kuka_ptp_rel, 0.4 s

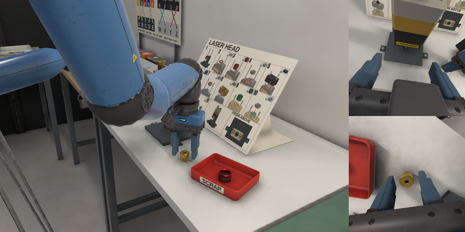R joints -30 20 67 0 -87 -1, 490 22 30, 0 0 -100, -51 86 0, 45. L joints 4 -24 121 14 -48 -19, 454 200 144, 76 -13 -64, -17 -98 0, 94. Torso joints 819. Base. Camera 15 -511 453, 58 71 -40, 77 -63 0

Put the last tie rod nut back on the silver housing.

R: PTP_REL {A1 0.01, A2 0.09, A3 -0.20, A4 0.00, A5 0.09, A6 -0.01}
R: GRIP(17.0)
